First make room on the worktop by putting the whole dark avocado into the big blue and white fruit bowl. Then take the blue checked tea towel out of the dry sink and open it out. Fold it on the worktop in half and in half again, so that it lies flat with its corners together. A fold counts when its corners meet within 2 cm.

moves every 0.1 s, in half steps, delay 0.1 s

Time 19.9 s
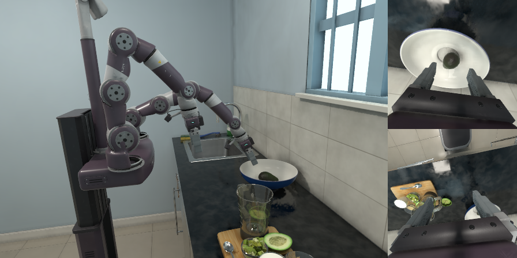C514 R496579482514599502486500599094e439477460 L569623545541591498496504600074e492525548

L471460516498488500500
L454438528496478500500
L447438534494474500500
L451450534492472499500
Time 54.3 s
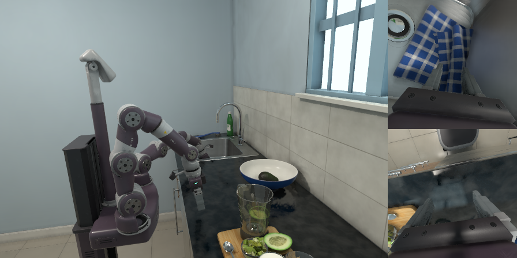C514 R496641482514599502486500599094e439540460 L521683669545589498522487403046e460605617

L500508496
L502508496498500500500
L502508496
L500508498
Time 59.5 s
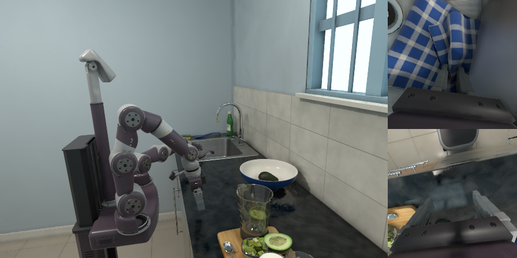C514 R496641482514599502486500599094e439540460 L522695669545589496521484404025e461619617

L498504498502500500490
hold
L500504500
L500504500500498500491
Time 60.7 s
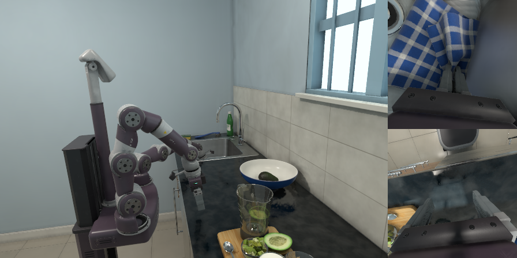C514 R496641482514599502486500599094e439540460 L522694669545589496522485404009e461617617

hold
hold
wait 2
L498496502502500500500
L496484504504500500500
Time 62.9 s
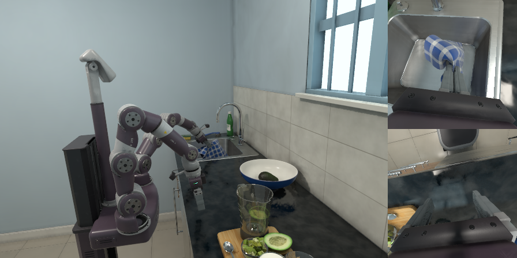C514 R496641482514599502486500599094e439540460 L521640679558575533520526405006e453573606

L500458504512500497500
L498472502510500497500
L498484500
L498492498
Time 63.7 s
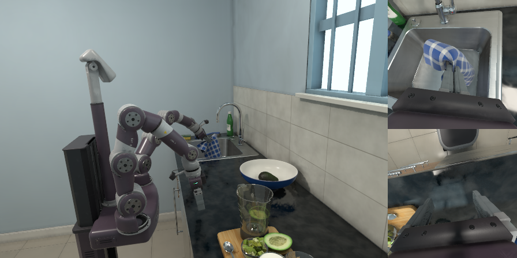C514 R496641482514599502486500599094e439540460 L521632681559570539521534408006e451568603

R498484498e500486500 L498482498e500486502
R498478498e502476500 L498474498e500478500
R498470498e502470500 L498468498e500470500
R498462498e502462500 L498460498e500462502
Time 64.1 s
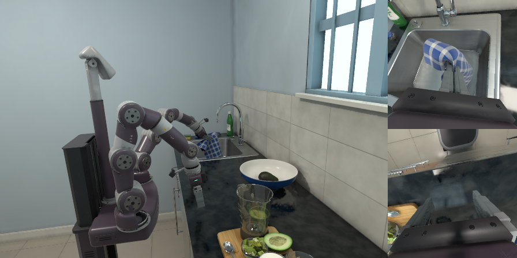C514 R496638482514599502486500599094e439537460 L521628681560570539521534408006e451566603

R498456498e500456500 L498452498e500458500
R498450496e496456498 L498446498e500456500
R498446496e494456498 L498444498e498454498
R498450498e496456500 L498448496e500456500
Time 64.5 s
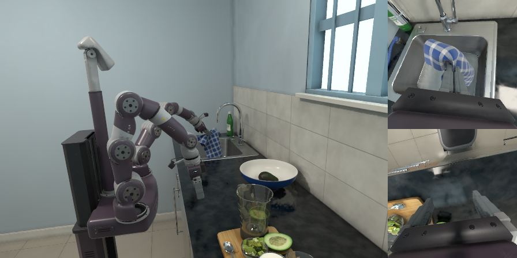C514 R496627482514599502486500599094e439528460 L521618681559570539521534408006e451556602

R498458498e502458500 L498454498e500458500
R498456498e500458500 L498454498e500458500
R498458498e502458500 L498456498e500458500
R498458498e502458500 L498456498e500460500
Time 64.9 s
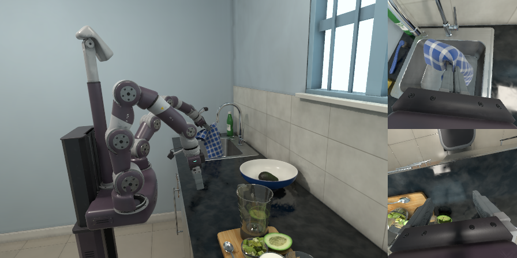C514 R496617482514599502486500599094e438518459 L521608681559570539521534408006e451546602

R498456498e500458500 L498454498e500460500
R498458498e500458500 L498454498e500458500
R498458498e502458500 L498456498e500458500
R498454498e500456500 L498454498e500458500
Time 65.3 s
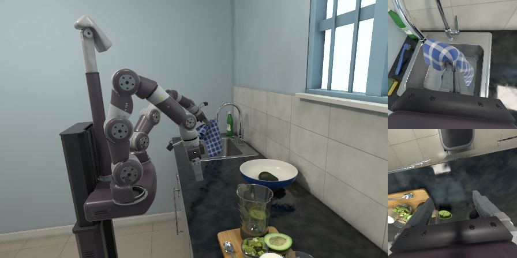C514 R496608482514599502486500599094e438509459 L521599681559570539521534408006e451537602

R498458496e502458500 L498454498e500458500
R498458496e502458500 L498454496e500458500
R498454498e500458500 L498452496e500458500
R498458498e500460500 L498456498e500460500
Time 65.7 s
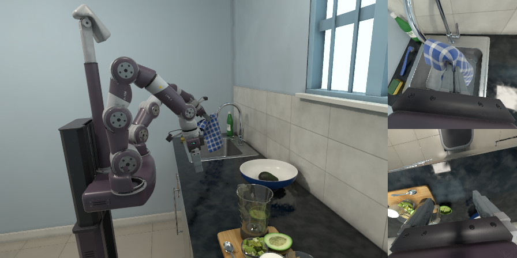C514 R496598482514599502486500599094e438499459 L521589681559570539521534408006e451528602

R498458498e500460500 L496456498e500460502
R498460498e502460500 L496458498e500460502
R498460498e502460500 L498458498e500460502
R498456496e500458500 L498454498e500458500
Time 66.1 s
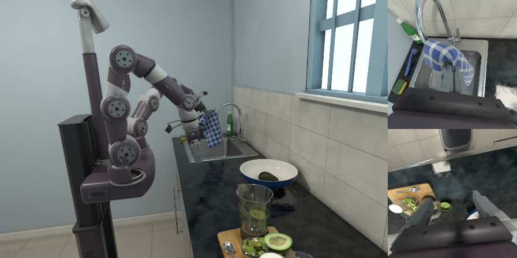C514 R496589482514599502486500599094e438490459 L521580681559570539521534408006e451518602

R496458496e502456500 L498454496e500458500
R498458498e502456500 L498454496e500458500
R498456498e500458500 L498452498e500458500
R498456498e500458500 L498454498e500458502
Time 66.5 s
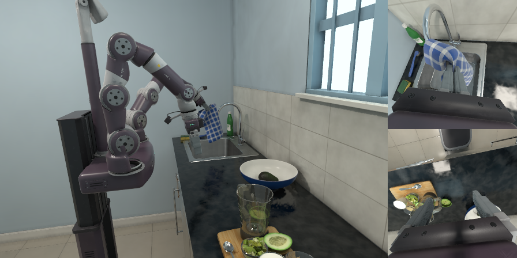C514 R496580482514599502486500599094e438481460 L521571680559570539521534408006e451509602

R498456498e502458500 L498454498e500458502
R498458496e502456500 L498456498e500458500
R498464496e506458502 L498460496e500460502
R498470498e508460503 L498466496e502464502
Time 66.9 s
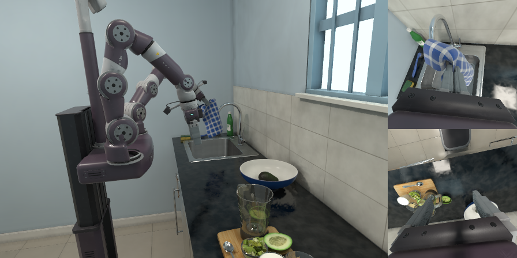C514 R496571482514599502486500599094e438471460 L521562681559570539521534408006e451500602

R498476498e504470502 L498474498e500474502
R498484496e500484500 L496484498e500486502
hold
R496496498
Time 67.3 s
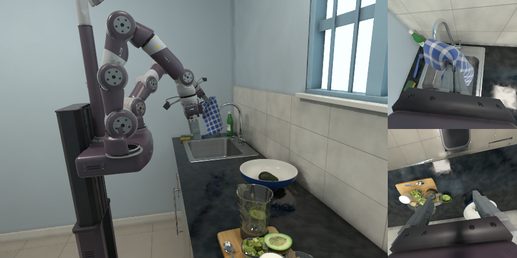C514 R496567482514599502486500599094e440465460 L521558681559570539521534408006e451494603

L498494496
hold
hold
hold
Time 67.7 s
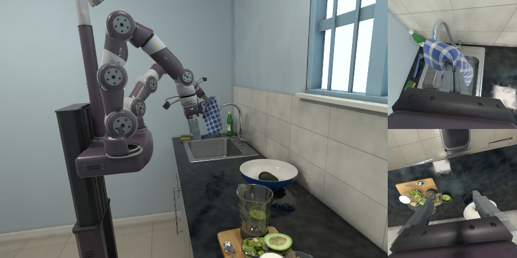C514 R496567482514599502486500599094e439465460 L521557681559570539521534408006e451493603

hold
hold
hold
hold
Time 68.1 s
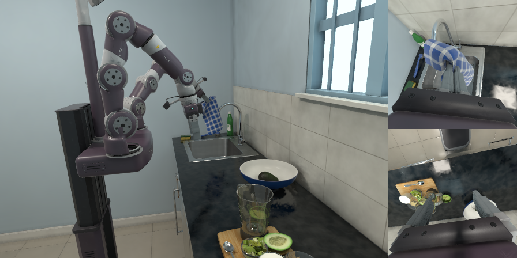C514 R496566482514599502486500599094e439465460 L521557681559570539521534408006e451493603

L497496494504504502500
L497498488505508506500
L497500484507512511500
L496502480509516513500
L494502473511522515500
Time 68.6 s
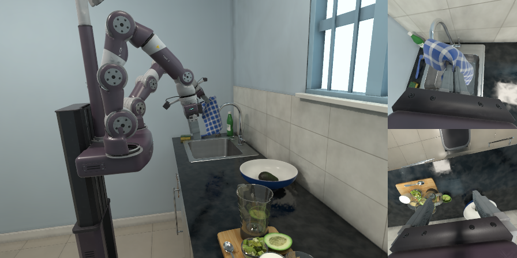C514 R496566482514599502486500599094e439465460 L521558679558572538514538408006e451493602

L495502469512524519500
L495502469512524521500
L494504471512526521500
L494504471514526519500
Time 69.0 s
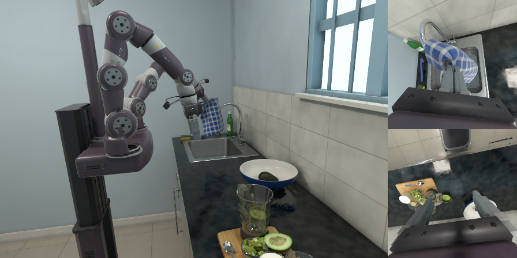C514 R496566482514599502486500599094e439465460 L520559673554576535492546412006e452490599

L493506469514524519500
L493506469512524519500
L492506471512526521500
L492506473514526521500
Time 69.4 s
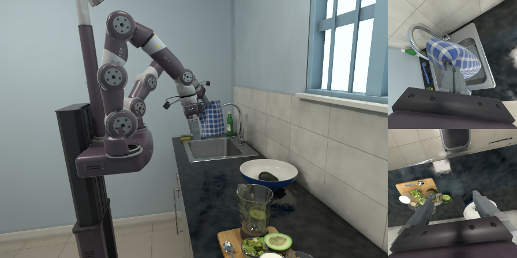C514 R496566482514599502486500599094e439465460 L519561667549580533468552421006e452488596

L492506473514526519500
L492506471512524519500
L492504471512524521500
L492504471514526521500
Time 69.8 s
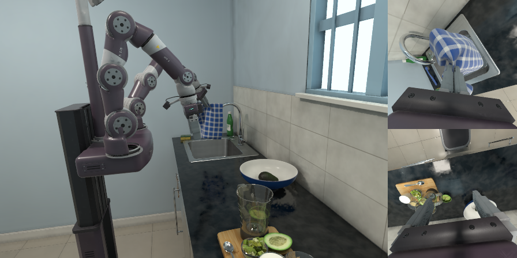C514 R496566482514599502486500599094e439465460 L518563662543584533446553435006e453486593

L494504471512526519500
L495506469509528517500
L495508469507530515500
L495508467505532514500
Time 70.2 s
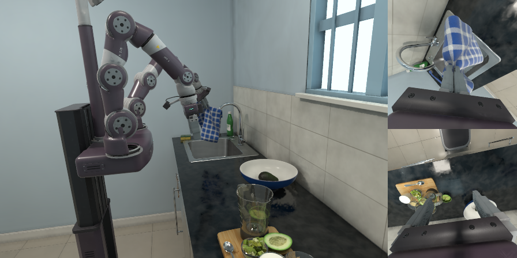C514 R496566482514599502486500599094e439465460 L517565656537587533426549453006e454485590

L493508467505532514500
L493508469505532514500
L491510469505530514500
L491510469505530514500
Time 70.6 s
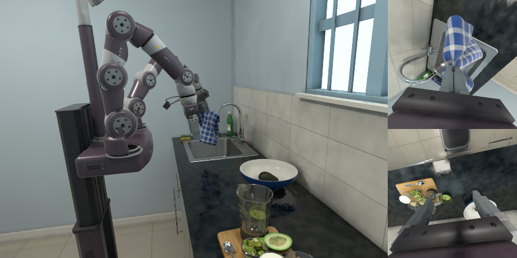C514 R496566482514599502486500599094e439465460 L516568650535590528413542475006e454484589

L493510469505532514500
L493510467505532514500
L493508469505532514500
L492508471505532514500
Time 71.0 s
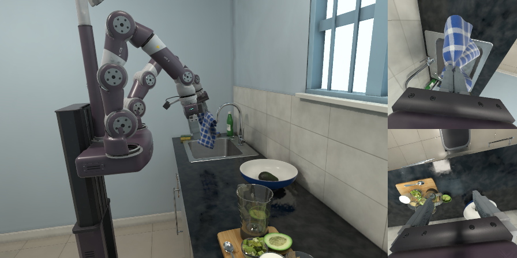C514 R496566482514599502486500599094e439465460 L515571643531592523405532499006e454483587

L492510471505530514500
L493510469505532514500
L493510469505532514500
L493510469505532514500
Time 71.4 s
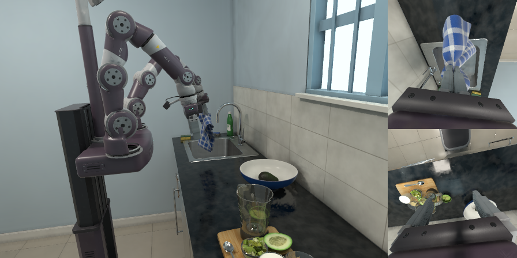C514 R496566482514599502486500599094e439465460 L513573637526595520405521523006e455483585

L495510469503530514500
L494508471503532512500
L494508471501534508500
L494508471501534506500
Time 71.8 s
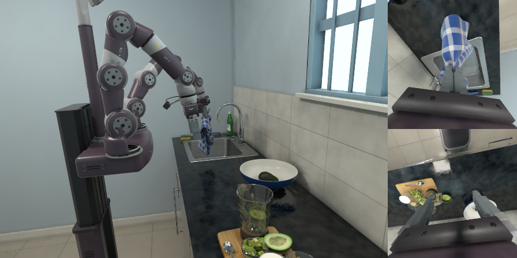C514 R496566482514599502486500599094e439465460 L513576631520596517412510546006e457483583

L494510471501534508500
L494510471501534508500
L496510470501534506500
L497510468501534506500
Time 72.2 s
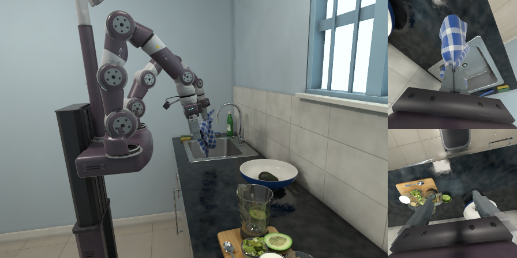C514 R496566482514599502486500599094e439465460 L512579626519597513427505568006e457483582

L495510469501534508500
L494508471501534508500
L496510472501534508500
L496510472501534506500
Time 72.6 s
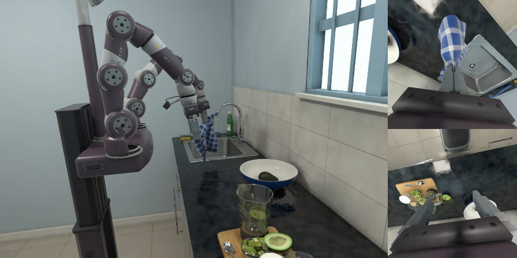C514 R496566482514599502486500599094e439465460 L511582619516598510447500585006e458483580

L496510472501532506500
L496508476501528506500
L496508480502524504500
L497504486502518504500
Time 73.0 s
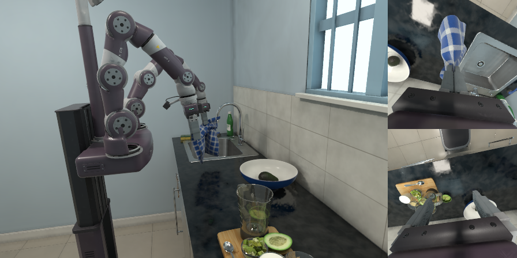C514 R496566482514599502486500599094e439465460 L511585614513599507469497595006e460483579

L497502490502514502500
L497500492
L498498496500502500500
hold
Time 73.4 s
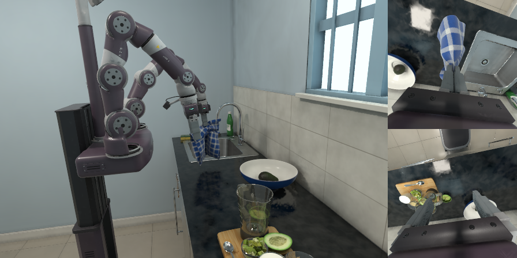C514 R496566482514599502486500599094e439465460 L511586611512599507480496598005e460483578

hold
hold
hold
hold
hold
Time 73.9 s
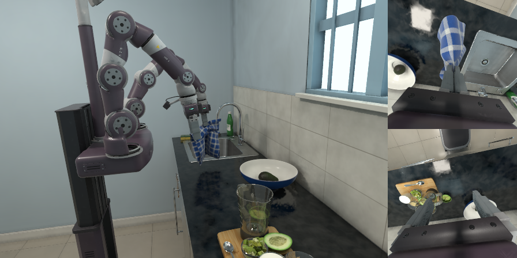C514 R496566482514599502486500599094e439465460 L511586611511599507480496598005e461483578

hold
L499504492
L499512486500500502500
L498522480498500504500
L498530474498502504500
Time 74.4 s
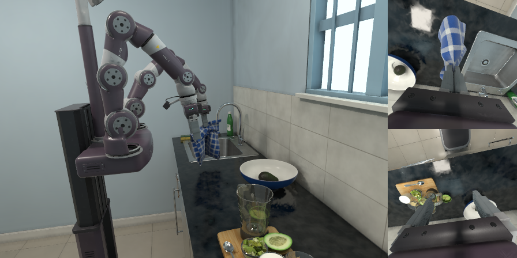C514 R496566482514599502486500599094e439465460 L511587610511599507480496598005e461484578

L499538464498502504500
L499542458498502504500
L500542454496502506500
L502542450496502506500
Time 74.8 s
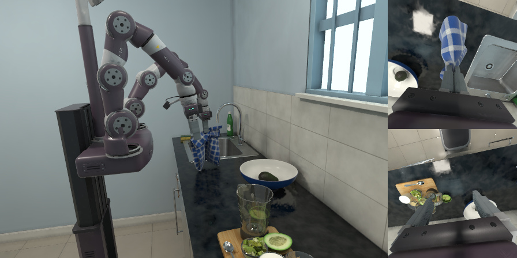C514 R496566482514599502486500599094e439465460 L511596603507600505481497598005e466488577

L504540452498502504500
L504540454498502504500
L502540454498502506500
L502540452498502506500
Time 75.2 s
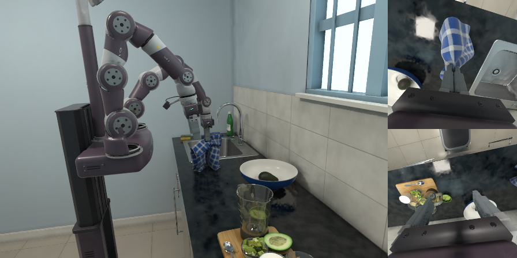C514 R496566482514599502486500599094e439465460 L513606593503600502482498598005e472493574

L502538450498502504500
L500536448498502504500
L500536448498502506500
L504536448498500506500
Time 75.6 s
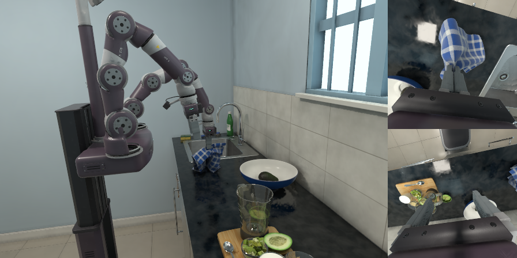C514 R496566482514599502486500599094e439465460 L513615582498600501484499599005e479499570

L502536448496500506500
L502534448496502504500
L502532448498502504500
L502530448498502504500
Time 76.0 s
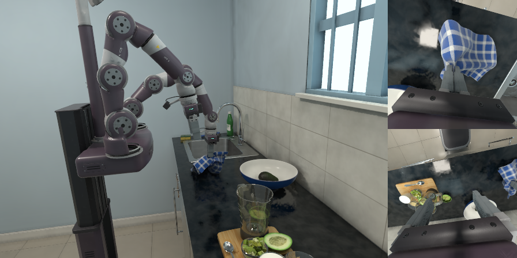C514 R496566482514599502486500599094e439465460 L514624571493600499484500599005e484506564

L502530446498502506500
L506530446498502504500
L504528446498502504500
L504528446500502504500
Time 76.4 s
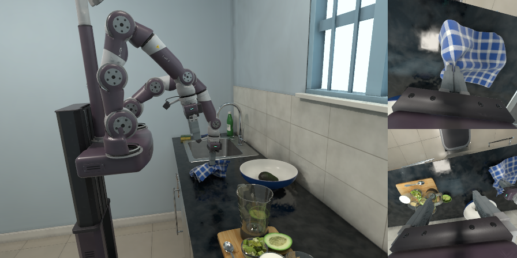C514 R496566482514599502486500599094e439465460 L516631559489599498485501599006e489513557

L505528444500502504500
L503530442498502504500
L503528442498502504500
L503524442498502504500
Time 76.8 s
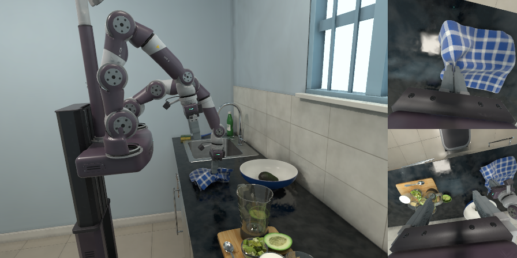C514 R496566482514599502486500599094e439465460 L517638547485599498487500599006e492520548

L503522444498502504500
L504522446498502504500
L504520452498500504500
L503516458498500504500
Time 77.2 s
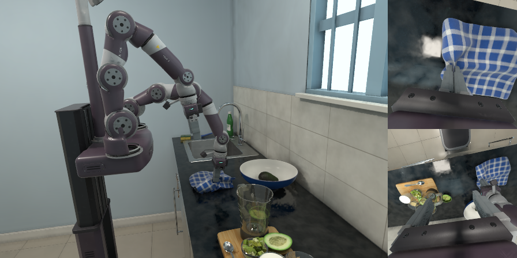C514 R496566482514599502486500599094e439465460 L518644534481598497488501599006e494527540

L503512468
L500508478
L499502488500502500500
hold
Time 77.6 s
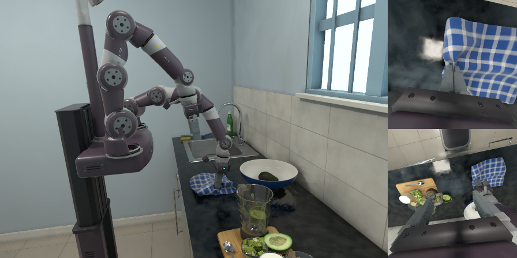C514 R496566482514599502486500599094e439465460 L519647527479598497488501599006e494532536

hold
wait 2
L498500502
L498500504
L498500504
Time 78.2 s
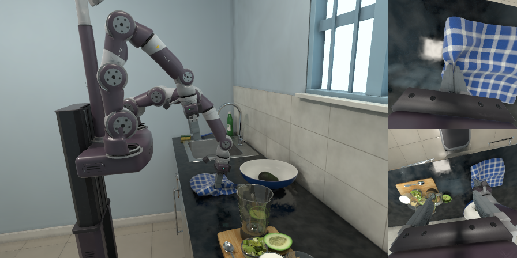C514 R496566482514599502486500599094e439465460 L519647526479598497489501599006e494532535

hold
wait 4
L498498500498500500500
L502494494494498500500
L505490488488498497500
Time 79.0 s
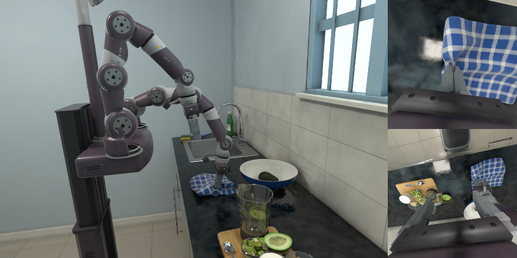C514 R496566482514599502486500599094e439465460 L519647527479598496488501599006e494532536

L510488479482498497500
L512486471476498496500
L515484461468498493500
L518486453462496493500
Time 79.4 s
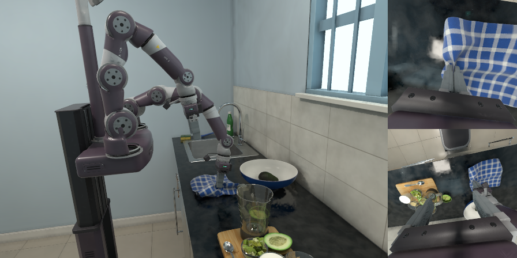C514 R496566482514599502486500599094e439465460 L521645522481597484487514598006e494531538

L518490449460496493500
Re500500500 L517494445460496493500e509518513
L517498443460496493500
L515506445462496493500
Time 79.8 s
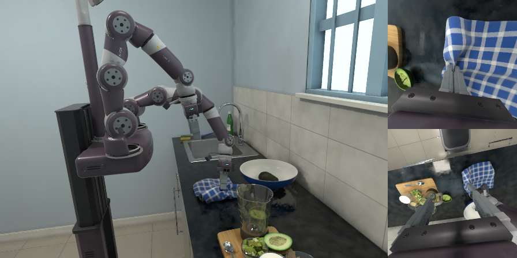C514 R496566482514599502486500599094e439465460 L525643511487590458486540590005e495533540

L509514467474496496500
L499520490488498497500
L496520504
L495518508498500500500
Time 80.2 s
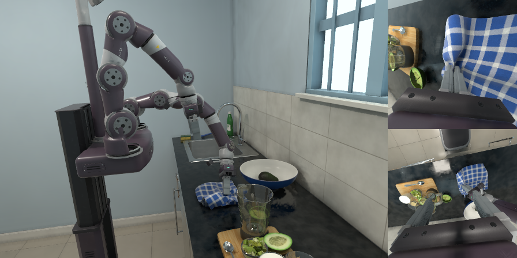C514 R496566482514599502486500599094e439465460 L527646504490581442486557581005e496541542

L498510506
L498504502
hold
hold
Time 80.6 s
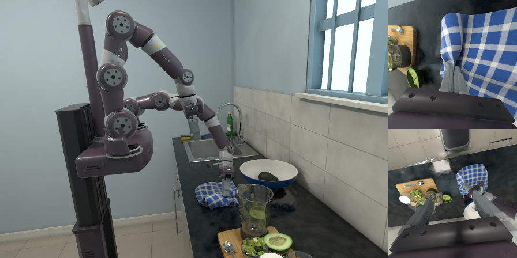C514 R496566482514599502486500599094e439465460 L527649505490580441486557581005e496544543

hold
hold
L498498500500500500514
L498496498500500500526
L499494494
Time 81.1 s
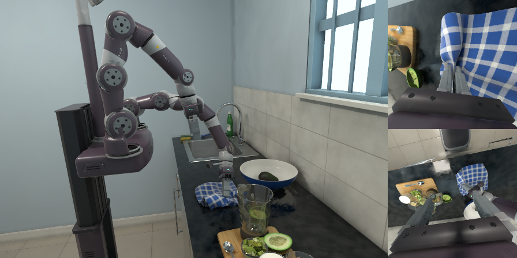C514 R496566482514599502486500599094e439465460 L527649505490580441485557581026e496544542

L499492492500500500513
L499490494
L498486496
L496482502504500498500
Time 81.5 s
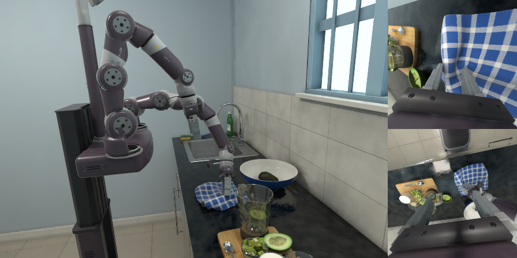C514 R496566482514599502486500599094e439465460 L527647503490580441485557581045e496543542

L497476508508500497500
L497466516512500497500
L494456522516500495500
L492452527523498494500
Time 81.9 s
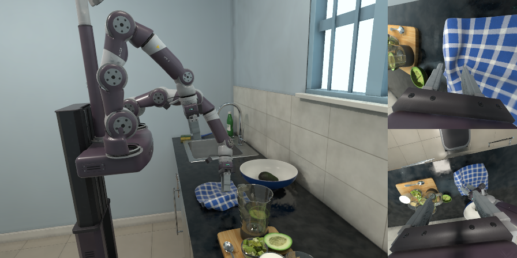C514 R496566482514599502486500599094e439465460 L527641506492585447487551585045e495535541

L487450535525498494500
L480450543525500492500
L476452546525500490500
L470456552525500490500
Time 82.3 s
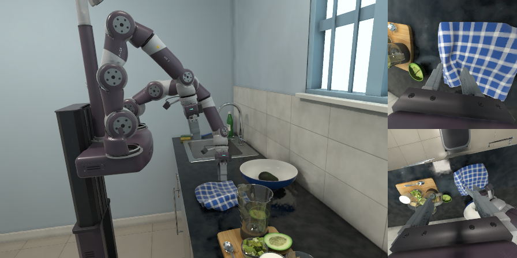C514 R496566482514599502486500599094e439465460 L524630514499593463488536592045e491519540

L463462555523498492500
L464468551521498494500
L466476543517500493500
L475484534512500495500
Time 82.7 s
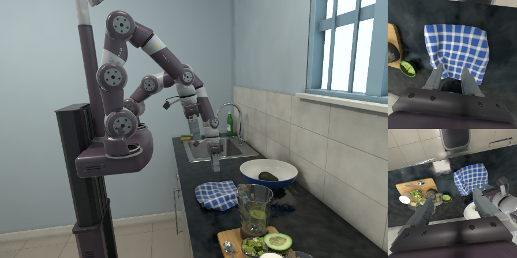C514 R496566482514599502486500599094e439465460 L517623525506597478489522597045e485505541

L482490525510500497500
L489496513
hold
hold
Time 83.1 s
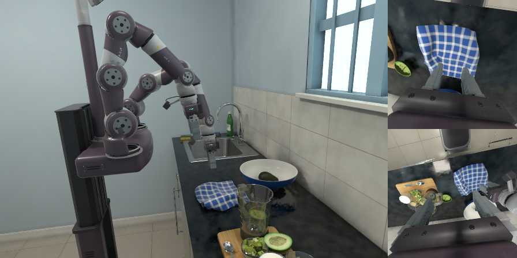C514 R496566482514599502486500599094e439465460 L514621529508598483489517598045e482501542

hold
L500498498502494500500
L505500492502488500500
L509502487502482500500
